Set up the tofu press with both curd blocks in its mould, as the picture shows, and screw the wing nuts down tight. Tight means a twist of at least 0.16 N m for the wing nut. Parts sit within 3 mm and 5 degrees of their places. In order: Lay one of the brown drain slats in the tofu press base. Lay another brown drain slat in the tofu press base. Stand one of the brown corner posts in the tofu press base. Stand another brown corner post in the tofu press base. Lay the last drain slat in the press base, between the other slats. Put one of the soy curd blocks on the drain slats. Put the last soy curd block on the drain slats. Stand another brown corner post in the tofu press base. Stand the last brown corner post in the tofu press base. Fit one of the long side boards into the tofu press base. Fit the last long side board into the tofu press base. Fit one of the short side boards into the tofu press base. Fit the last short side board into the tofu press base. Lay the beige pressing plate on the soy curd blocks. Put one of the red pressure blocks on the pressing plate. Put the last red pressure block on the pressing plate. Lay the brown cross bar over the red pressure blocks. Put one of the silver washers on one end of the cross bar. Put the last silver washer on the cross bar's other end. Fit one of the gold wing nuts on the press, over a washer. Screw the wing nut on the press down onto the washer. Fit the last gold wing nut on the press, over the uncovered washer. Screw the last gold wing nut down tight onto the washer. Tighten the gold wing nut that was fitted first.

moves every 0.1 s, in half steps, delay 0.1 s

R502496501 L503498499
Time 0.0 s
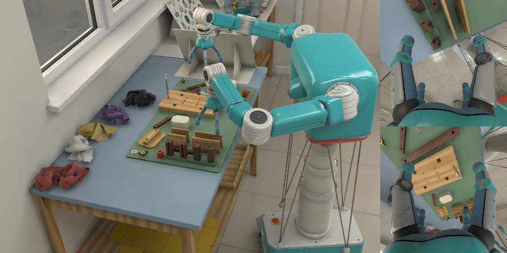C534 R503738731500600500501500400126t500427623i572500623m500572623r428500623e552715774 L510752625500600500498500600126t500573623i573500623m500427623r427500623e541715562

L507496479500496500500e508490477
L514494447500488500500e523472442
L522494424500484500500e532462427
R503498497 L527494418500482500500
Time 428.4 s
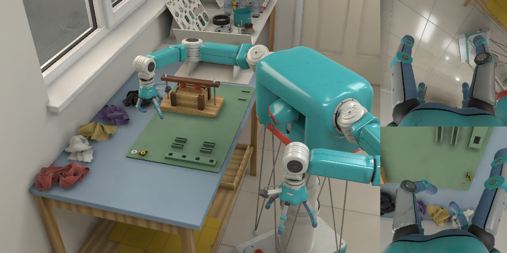C534 R439762664501600500415501447036t500476611i596500608m500525611r407500611e487720715 L558750495500600500416500555126t500573623i573500623m500427623r427500623e629701482

R455544463501512503500
R456546461499512502500
R458544460499512502500
R461544464499510502500
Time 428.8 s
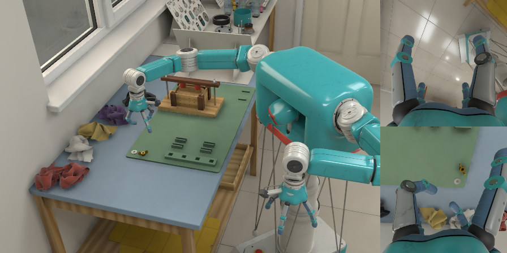C534 R428773656501600500411501455036t500476611i596500608m500525611r407500611e483726701 L558750495500600500416500555126t500573623i573500623m500427623r427500623e629701482

R462546466499506502500
R467550470
R481550479
R494546489
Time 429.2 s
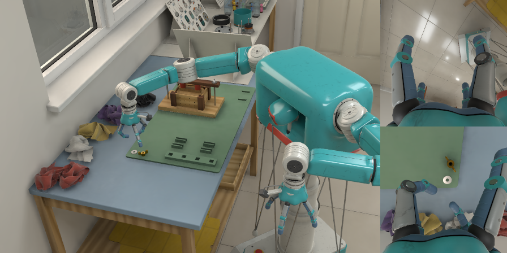C534 R421784648500600500409500459036t500476611i596500608m500525611r407500611e481730688 L558750495500600500416500555126t500573623i573500623m500427623r427500623e629701482

R500540496
R499530497
R500520500
R501514503
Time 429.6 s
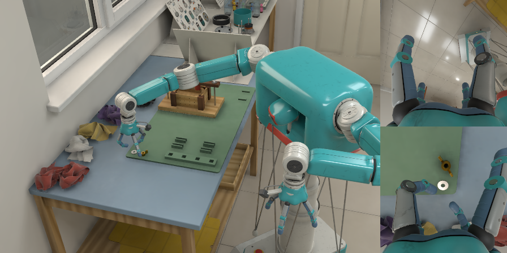C534 R420793647500600500409500458036t500476611i596500608m500525611r407500611e482733685 L558750495500600500416500555126t500573623i573500623m500427623r427500623e629701482

R501512503
R504508502
R504504502
R501502503
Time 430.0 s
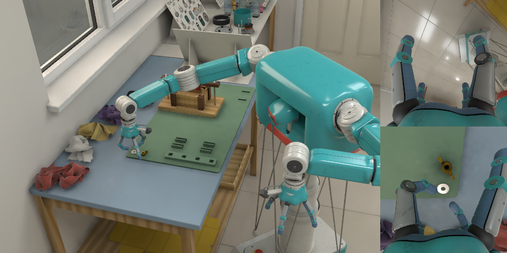C534 R420796647500600500409500458036t500476611i596500608m500525611r407500611e482735685 L558750495500600500416500555126t500573623i573500623m500427623r427500623e629701482

R502500501
R503500499
hold
hold
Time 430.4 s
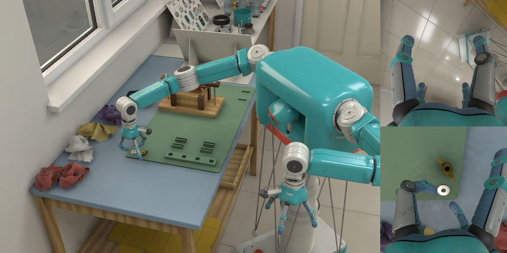C534 R420797647500600500409500459036t500476611i596500608m500525611r407500611e482735685 L558750495500600500416500555126t500573623i573500623m500427623r427500623e629701482

hold
R502498501
R502500501
R502502501
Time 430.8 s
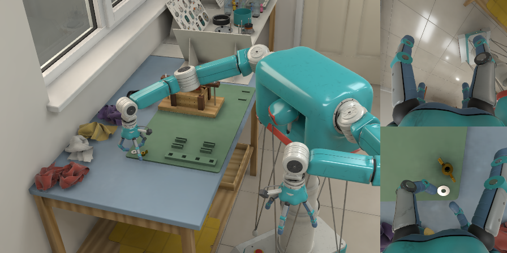C534 R421797647500600500409500459036t500476611i596500608m500525611r407500611e482735685 L558750495500600500416500555126t500573623i573500623m500427623r427500623e629701482

R502504501
R502504501
R501502503
R501502503
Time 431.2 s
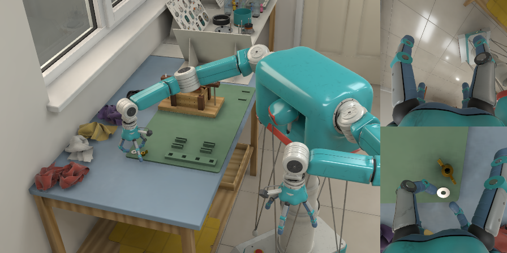C534 R421799648500600500409500458036t500476611i596500608m500525611r407500611e483736684 L558750495500600500416500555126t500573623i573500623m500427623r427500623e629701482

R502502501
R502502501
R502502501
R500504500
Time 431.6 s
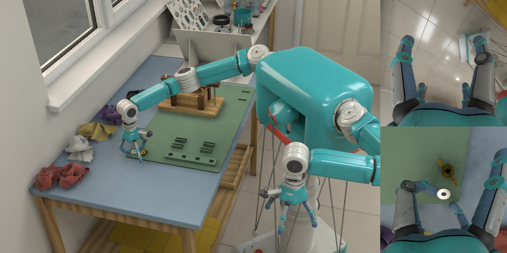C534 R421800648500600500409500459036t500476611i596500608m500525611r407500611e483736684 L558750495500600500416500555126t500573623i573500623m500427623r427500623e629701482

R500502500
R501500498
hold
hold
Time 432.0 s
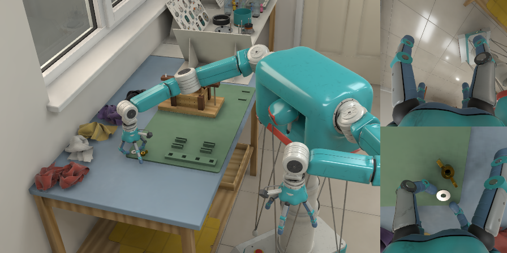C534 R420801647500600500409500458036t500476611i596500608m500525611r407500611e483737683 L558750495500600500416500555126t500573623i573500623m500427623r427500623e629701482

hold
hold
hold
R502498501
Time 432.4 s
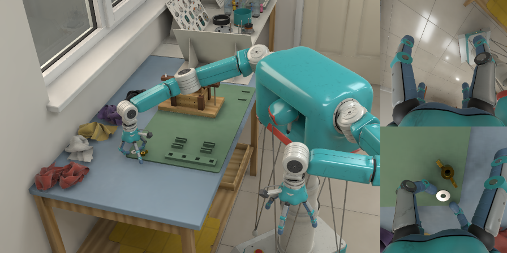C534 R420801647500600500409500458036t500476611i596500608m500525611r407500611e483737683 L558750495500600500416500555126t500573623i573500623m500427623r427500623e629701482

R502500501
R502500501
hold
R502498501
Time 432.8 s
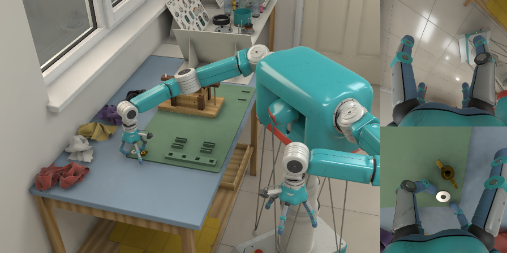C534 R420802647500600500409500459036t500476611i596500608m500525611r407500611e483737683 L558750495500600500416500555126t500573623i573500623m500427623r427500623e629701482

R502500501
hold
hold
Rt500505500m500495500
